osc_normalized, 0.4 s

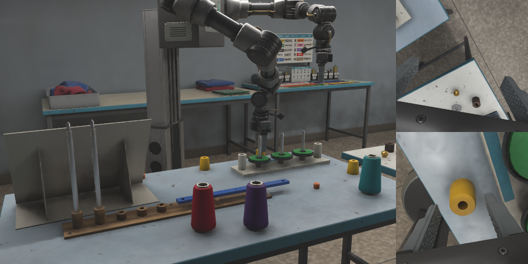R 352 -39 61, 0 0 -100, 54 -84 0, 60. L 573 263 328, 0 0 -100, 0 100 0, 110. Camera 649 -1589 485, -34 91 -22, 94 35 -2

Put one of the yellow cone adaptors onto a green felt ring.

[-0.005, -0.003, -0.124, 0.000, 0.000, 0.000, -0.09, 0.000, 0.000, 0.000, 0.000, 0.000, 0.000, -1.00]
